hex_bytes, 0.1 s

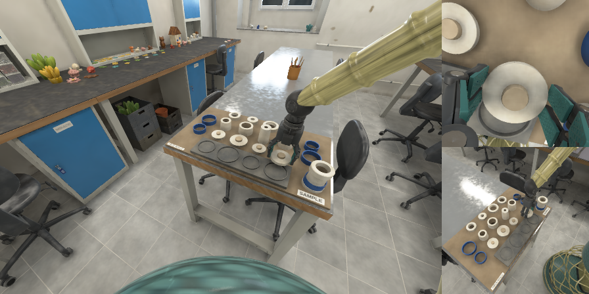R 250 466 467, 0 100 0, 88 0 -47, 79. Base. Camera 1401, 0 67 74, 100 0 0

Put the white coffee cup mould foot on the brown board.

8D380284C800800800621800800800
